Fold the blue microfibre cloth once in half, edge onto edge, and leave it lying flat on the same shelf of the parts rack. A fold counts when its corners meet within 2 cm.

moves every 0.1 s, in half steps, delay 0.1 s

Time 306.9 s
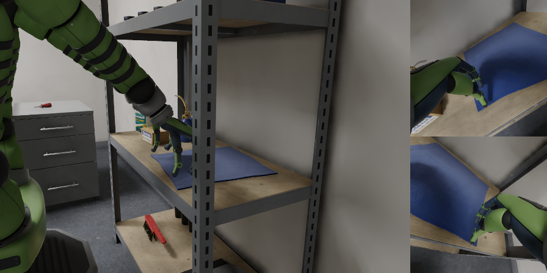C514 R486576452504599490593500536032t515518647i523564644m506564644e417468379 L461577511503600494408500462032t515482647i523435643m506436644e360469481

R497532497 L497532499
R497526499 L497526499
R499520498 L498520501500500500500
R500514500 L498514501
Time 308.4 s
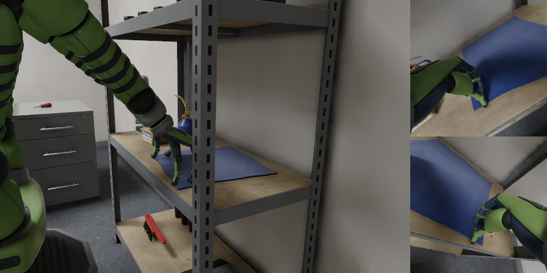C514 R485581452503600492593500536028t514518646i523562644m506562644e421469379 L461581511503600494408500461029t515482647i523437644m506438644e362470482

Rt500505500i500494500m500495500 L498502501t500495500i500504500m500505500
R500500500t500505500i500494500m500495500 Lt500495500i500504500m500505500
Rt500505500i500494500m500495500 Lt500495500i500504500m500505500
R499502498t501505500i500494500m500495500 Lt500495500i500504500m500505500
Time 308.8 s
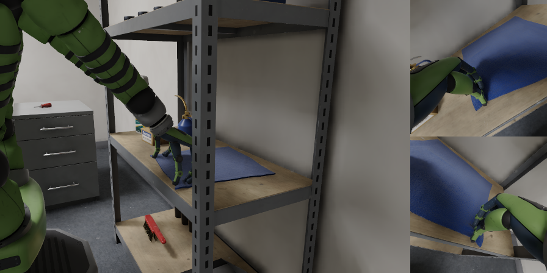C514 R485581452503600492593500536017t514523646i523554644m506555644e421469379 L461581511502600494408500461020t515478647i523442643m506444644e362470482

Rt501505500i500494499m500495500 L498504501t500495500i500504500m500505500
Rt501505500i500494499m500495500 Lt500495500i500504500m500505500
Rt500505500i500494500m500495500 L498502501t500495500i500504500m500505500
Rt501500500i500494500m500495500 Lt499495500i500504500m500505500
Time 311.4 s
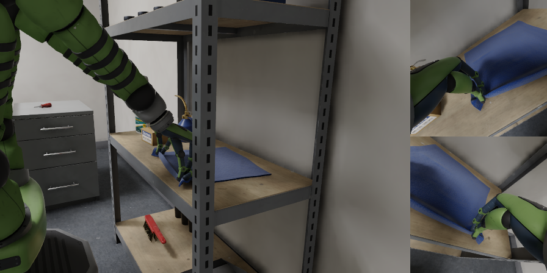C514 R487575453506600493593497537000t514529646i523541643m506543643e416467379 L463575512508600498408506461000t513471646i524458643m504457643e359469479

R548426521505498491500m500488494 L541428520512502467500
R561432527505500491500 L552436526513502464500
R571440531503500492500t504539493 L562444531513504464500
R582452537503498492500t503540493 L578456537512504465500
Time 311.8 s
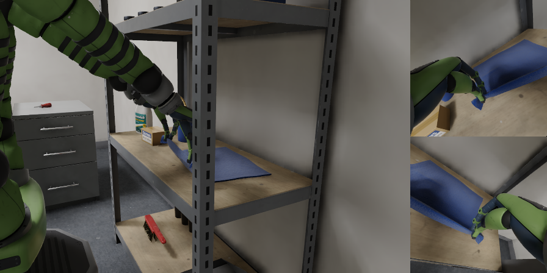C514 R496564457511599496592492537000t515529646i524541643m509543643e417468379 L471564516526597505411526462000t513471646i524458643m504457643e356466484

R596464543505498491500i492480488 L591466543509506468500
R603484546504500490500 L600482548
R607502549502502488500e602552523 L605498550499504492500
R602526549496504491500 L605522550494502507500
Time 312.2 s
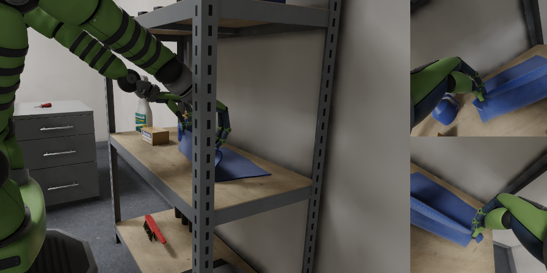C514 R512558464515599499592487538000t515530646i524541643m509543643e430474382 L487559523540591508415541466000t513471646i524458643m504457643e365469496

R594544545492508492500 L600542548489502520500m502512493
R579556539490510496500 L586554540485500528500
R563560532486512497500 L570558534484500530500i492521488
R547554524487510499500 L551556524486500529500t503460493m497514493
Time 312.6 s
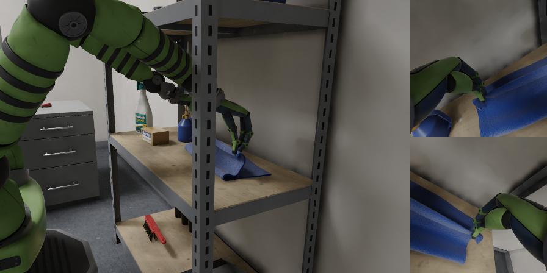C514 R528566471518598494593486534000t515530646i524541643m509543643e447484389 L503566530530595503411529465000t515471646i524458644m509456644e382479499

R534548519487510499500 L538550519489500526500
R525538513487508501500 L527542513491500521500
R517532510490506502500 L519532509492500516500
L509520507494500511500
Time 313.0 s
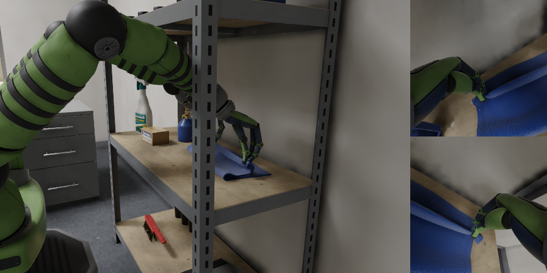C514 R534574474517597485595489530000t515530646i524541643m509543643e454490396 L509574532515599496408513463000t515471646i524458644m509456644e392488500

R503508503
hold
hold
hold
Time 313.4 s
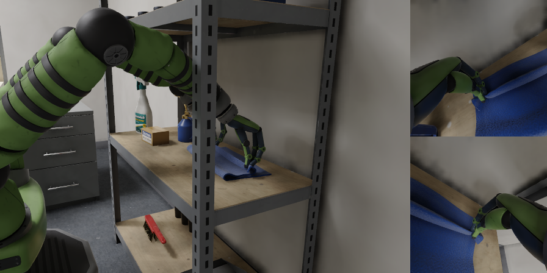C514 R535576474516597484595489529000t515530646i524541643m509543643e455491397 L510576533512599494408509463000t514471646i524458644m509456644e394490500

Rt503536494i493482490m497489494 Lt503463494i493518489m496512493
Rt501519499i497496496m498500497 Lt502481499i497504495m498501497
R497498499t500497501i500514500m498514500 Lt501502501i500487499m499486499
Rt500488500i501521500m498519500 Lt502512501i500481500m500482500
Rt500483500i500521500m498519501 Lt501516500i500481500m499482500
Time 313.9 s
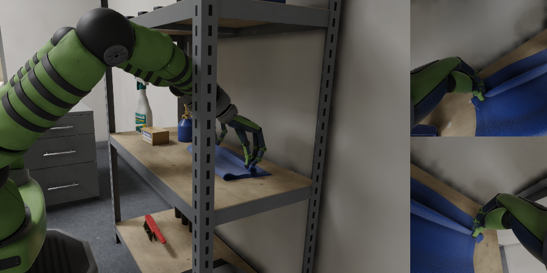C514 R535576474516597483595489529004t515531647i524549643m507551643e455491397 L510576533512599494408509463005t515469647i524450643m507448643e394490500

Rt500488499i499513500m499511500 Li499487501m499490501
Rt500496500i499504500m500504500 Lt500504499i499496500m500497500
Rm500499500
R499498503 Lt500499500
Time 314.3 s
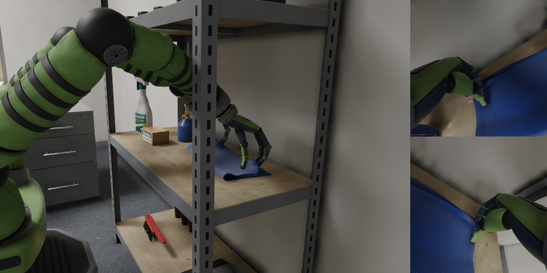C514 R535576474516597483595489529034t515517647i523565643m506565643e455491397 L510576533512599494408509463033t515483647i523435644m506435644e394490500

Rt500501500 L500498500501500497500
R503500503500500496500 L503500503503500492500
R509498505502500484500 L509498505508500482500
R516498508506500474500 L516498508511500474500
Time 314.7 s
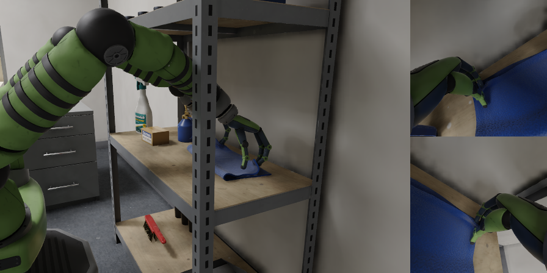C514 R536576474518597484595487529032t515518647i523565643m506564644e455491398 L511576533516599496408513463032t515482647i523435644m506435644e394489501

R525494513510500466500e505504502 L524496512514500466500
R530492516513500462500 L530494516514500462500
R535492518512500461500 L536492520514498460500
R535484518512500461500 L534482519513498462500
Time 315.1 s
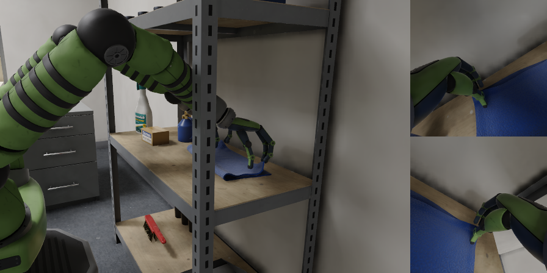C514 R542575477538592489590466528032t515518647i523565643m506564644e456492398 L517576536535594504413534465032t515482647i523435644m506435644e392488507

R529470514512502465500 L528468516512498465500
R516454507509502470500 L513454510509498470500
R499440498506502478500 L495442504505498476500
R479436487505502485500 L474436495501496482500
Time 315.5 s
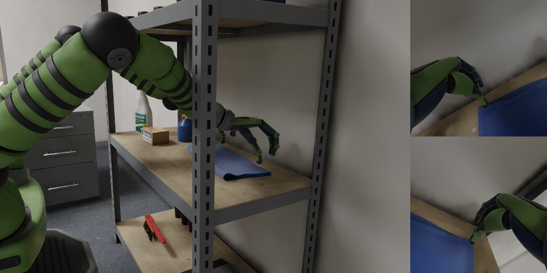C514 R547569479553584494583449524032t515518647i523565643m506564644e456492398 L521569539551585510421551466032t515482647i523435644m506435644e390486513

R456440477501504493500 L451440486500496489500
R434450466500504500500 L429450475496496495500
R413462456498504505500 L407462469494496500500
R397474449496504510500 L391476461492496506500
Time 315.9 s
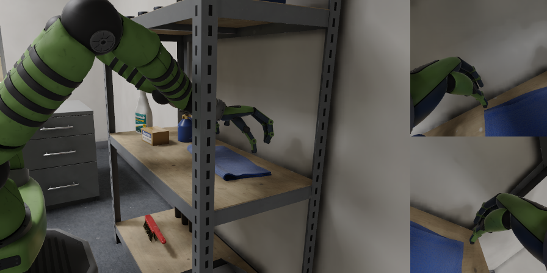C514 R538560474555583494582447523032t515518647i523565643m506564644e447484394 L511560535555583510424554464032t515482647i523435644m506435644e380478512

R386486443495504515500 L380486456491496510500
R381494443495504519500 L374494452488496513500
R381498441495504519500 L374498452488496513500e407452484
R383500442495504519500 L377500453488496513500e408458486
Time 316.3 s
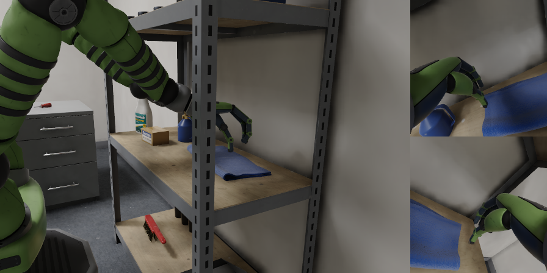C514 R518559464547588491587455522032t515518647i523565643m506564644e433474387 L491559527550586506422548459032t515482647i523435644m506435644e365468509

R390500448496504517500 L387502456488496513500e413464488
R406500456495502515500 L402502462490496513500
R428500467496502512500 L425500470493498509500
R451498477 L451500481
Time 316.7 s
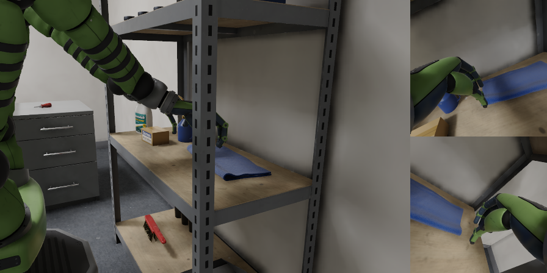C514 R501559456540591488590463522032t515518647i523565643m506564644e419468383 L474559520544590502420540455032t515482647i523435644m506435644e352463507

L474500489
R490498496 L488500496499500503500
hold
L498498501
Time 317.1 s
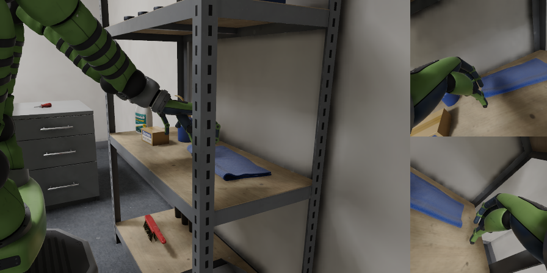C514 R498559455538592487591465521032t515518647i523565643m506564644e416467382 L470559519543590501420539454032t515482647i523435644m506435644e349462507

hold
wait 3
L498496501
hold
hold
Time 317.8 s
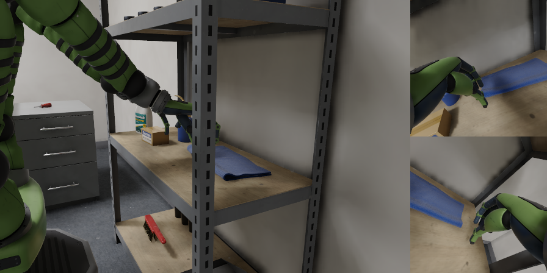C514 R498559454538592487591465521032t515518647i523565643m506564644e416467382 L470559519543590501420538454032t515482647i523435644m506435644e349462507

hold
hold
hold
hold
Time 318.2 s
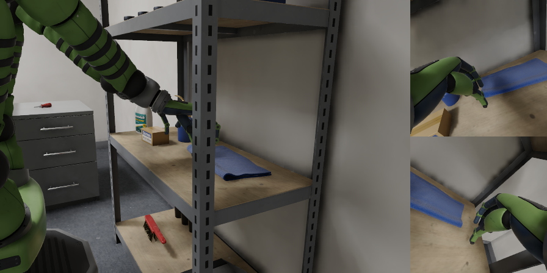C514 R498559454538592487591465521032t515518647i523565643m506564644e416467382 L470559519543590501420538454032t515482647i523435644m506435644e349462507

hold
hold
hold
hold
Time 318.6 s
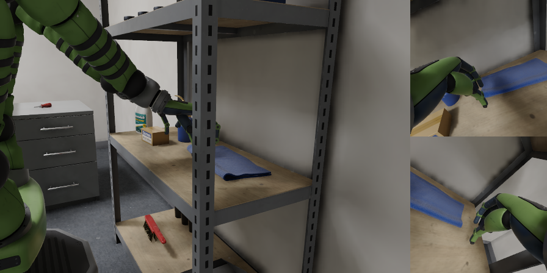C514 R498559454538592487591465521032t515518647i523565643m506564644e416467382 L470559519543590501420538454032t515482647i523435644m506435644e349462507

done
